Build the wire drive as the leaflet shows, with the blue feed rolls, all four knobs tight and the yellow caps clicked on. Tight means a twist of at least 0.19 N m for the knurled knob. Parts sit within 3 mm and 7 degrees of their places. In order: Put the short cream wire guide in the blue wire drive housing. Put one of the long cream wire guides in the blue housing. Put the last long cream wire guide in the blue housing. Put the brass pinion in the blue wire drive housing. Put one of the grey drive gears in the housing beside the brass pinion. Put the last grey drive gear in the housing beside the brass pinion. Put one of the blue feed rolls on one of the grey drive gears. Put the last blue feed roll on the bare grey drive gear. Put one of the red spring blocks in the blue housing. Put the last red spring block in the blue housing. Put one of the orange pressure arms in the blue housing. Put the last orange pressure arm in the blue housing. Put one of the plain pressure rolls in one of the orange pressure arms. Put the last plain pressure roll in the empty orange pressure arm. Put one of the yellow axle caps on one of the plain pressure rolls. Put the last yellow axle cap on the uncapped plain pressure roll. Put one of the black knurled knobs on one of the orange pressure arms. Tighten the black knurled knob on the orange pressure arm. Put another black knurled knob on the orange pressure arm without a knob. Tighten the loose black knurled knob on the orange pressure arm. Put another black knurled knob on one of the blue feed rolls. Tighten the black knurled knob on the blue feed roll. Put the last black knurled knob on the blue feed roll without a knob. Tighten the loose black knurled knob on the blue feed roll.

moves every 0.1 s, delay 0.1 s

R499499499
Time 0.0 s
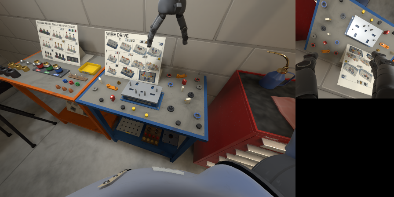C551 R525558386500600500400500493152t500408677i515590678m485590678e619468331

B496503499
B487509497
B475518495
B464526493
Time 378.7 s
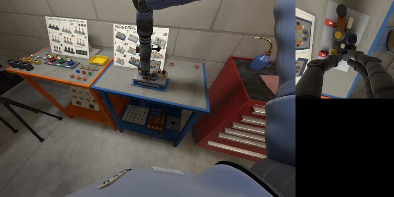C551 R497605392499600500489500401012t500483677i515517678m485518678e597493357

R500496498500549500500e503509503
R500496498500550500500
R500496498500550500500
R500497498500548500500e502504501
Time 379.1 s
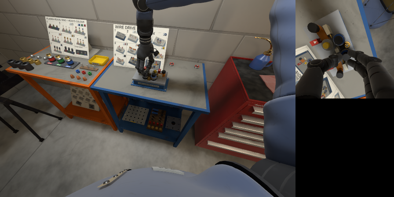C551 R498605392500600500426500433012t500483676i515517678m485518678e598497359

R499497498500546500500e498491497
R499496498500546500500t500508497i500492497m500491497
R499497498500548500500e502505501
R499498498500548500500
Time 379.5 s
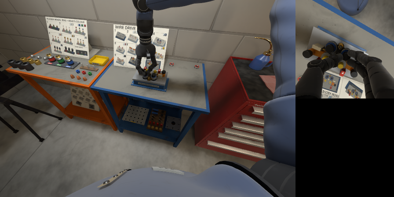C551 R498605391500600501400500495011t500483676i515518678m485517678e599497359

R498498498500547500500e500502501
R498498498500547500500e498492498
R498498498500547500500e499496499
R498498499500548500500e502504501
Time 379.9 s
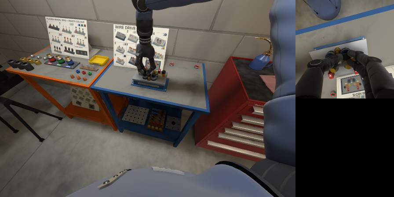C551 R497605390501600500420500561011t500483676i515517678m485517678e598497359

R498495499500547501500t500508497i500494498m500494498e498489495
R498491499500543500500e494471488
R498490499500528500500i500495498m500495498e495477490
R498495498500511500500t500503499i500498499m500500501
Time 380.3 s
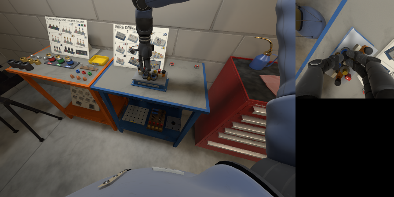C551 R497603390501600500473500596002t500488675i515513677m485513676e596491356

Rt500494502i500503501m500503502
Rt500493503
R500499499500499500500i500503502
R499497499500489500500m500503501
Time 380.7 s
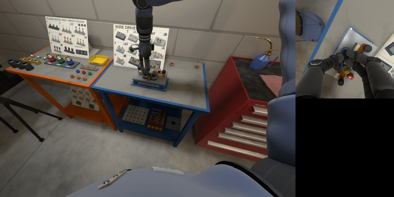C551 R497602390500600500477500597007t500484676i515515677m485514677e596488355

R499496499500475500500
R500496499501463500500m500501500e498491496
R500498499501456500500e497489495
R500498499500453500500
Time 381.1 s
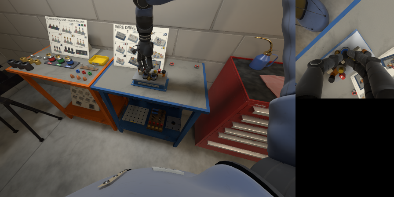C551 R497602390500600500440500580010t500483677i515515678m485516678e596486354

R500499500500452500500e497491496
R500499501500451500500
R500499500500450500500e495489495
R499498500500449500500
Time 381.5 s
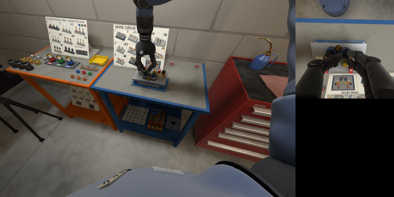C551 R498602391500600500402500522010t500483677i515515678m485516678e594481352

R499498500500449500500e494488494
R499499500500449500500
R499499500501450500500e493488494
R498499500501450500500
